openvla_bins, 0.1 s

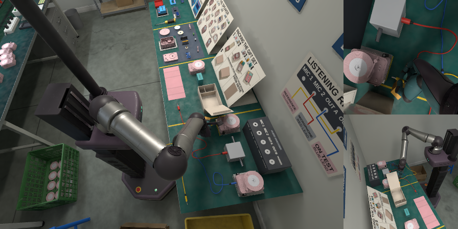R 225 64 1026, 38 -34 86, 13 94 31, 0, tips 18 34 106, 19 52 108, 7 44 64, -10 42 58, -22 42 52. Base. Camera 997, -11 -49 -87

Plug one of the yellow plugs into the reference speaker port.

130 127 129 136 127 128 0 128 128 128 128 128 128 128 128 128 128 128 128 128 128 128 128 128 128
